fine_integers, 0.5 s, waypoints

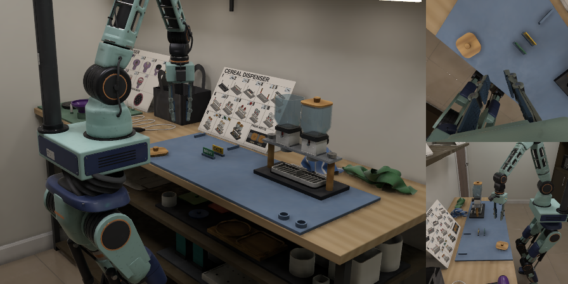R 395 143 185, 0 -1 -100, 84 -54 1, 38. Base. Camera -716 -1325 669, 62 72 -30, 76 -65 1
39467,14330,18477,27440,15086,-71,3774,0,0,0

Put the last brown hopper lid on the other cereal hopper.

37287,26930,9123,25391,18447,7,3774,8,-15,-1
